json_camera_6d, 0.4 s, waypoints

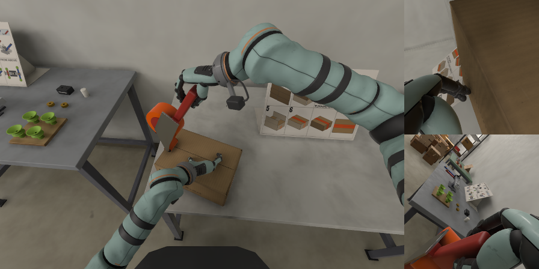R -35 -83 422, -27 50 82, -87 -50 2, 16, tips 13 24 104, 18 52 105, 3 52 104. L 6 84 594, -2 -27 96, -100 8 1, 81, tips 10 8 102, 18 -90 104, 3 -90 105. Base. Head 0 45. Camera 620, 0 -64 -77
{"right": {"position": [-0.035, -0.083, 0.422], "rotation": [-0.421, 0.708, -0.568, -0.865, -0.501, 0.016], "gripper": 0.016, "thumb": [0.013, 0.024, 0.104], "index": [0.018, 0.052, 0.105], "middle": [0.003, 0.052, 0.104]}, "left": {"position": [0.006, 0.084, 0.594], "rotation": [0.079, 0.960, 0.270, -0.997, 0.080, 0.006], "gripper": 0.081, "thumb": [0.010, 0.008, 0.102], "index": [0.018, -0.090, 0.104], "middle": [0.003, -0.090, 0.105]}, "base": [0.000, 0.000, 0.000], "head": [-0.001, 0.781]}

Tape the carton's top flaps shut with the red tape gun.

{"right": {"position": [-0.004, -0.071, 0.417], "rotation": [-0.420, 0.708, -0.568, -0.858, -0.514, -0.005], "gripper": 0.001, "thumb": [0.016, 0.054, 0.091], "index": [0.017, 0.033, 0.097], "middle": [0.004, 0.040, 0.098]}, "left": {"position": [0.009, 0.080, 0.580], "rotation": [0.043, 0.964, 0.263, -0.999, 0.038, 0.024], "gripper": 0.081, "thumb": [0.016, 0.006, 0.103], "index": [0.026, -0.093, 0.101], "middle": [0.003, -0.089, 0.106]}, "base": [0.000, 0.000, 0.000], "head": [-0.001, 0.781]}
